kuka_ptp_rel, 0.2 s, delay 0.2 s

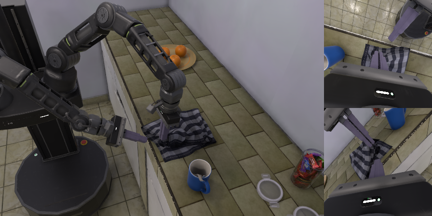R joints -49 69 -2 83 -52 -20 52, 449 430 55, 23 84 -50, 82 -44 -36, 0. L joints 50 28 22 80 -23 67 -110, 484 502 91, 3 -12 -99, -100 -5 -2, 3. Torso joints 568. Camera 1091 252 879, -67 26 -70, 35 94 2

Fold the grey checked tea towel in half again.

R: PTP_REL {A1 -0.04, A2 -0.04, A3 -0.05, A4 0.08, A5 0.09, A6 -0.05, A7 -0.06}
L: PTP_REL {A1 -1.77, A2 1.75, A3 -1.07, A4 0.72, A5 -2.53, A6 -2.17, A7 2.33}
L: GRIP(0.6)
